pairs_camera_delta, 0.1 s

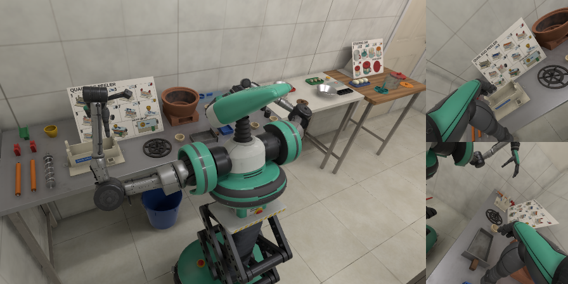R 29 -135 1410, -27 80 54, -87 4 -50, 96, tips 15 -12 123, 21 106 124, 4 106 125, -13 107 122, -28 104 102. L -419 -63 1026, -9 77 63, 47 59 -66, 96, tips 15 12 123, 21 -106 124, 4 -106 125, -13 -107 122, -28 -104 102. Base. Camera 920, 9 -77 -63

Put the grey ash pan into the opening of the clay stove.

R: position x=+0 y=+0 z=+0 rotation rx=+0.1 ry=+0.0 rz=+0.0 grip=-4 thumb thumb_x=+0 thumb_y=+0 thumb_z=+0 index index_x=-3 index_y=+0 index_z=+0 middle middle_x=+0 middle_y=-31 middle_z=-8 ring ring_x=+0 ring_y=-23 ring_z=-1 little little_x=+1 little_y=-11 little_z=+4 | L: position x=+0 y=+0 z=+0 | base forward=+0 left=+0 turn_left=+0.0
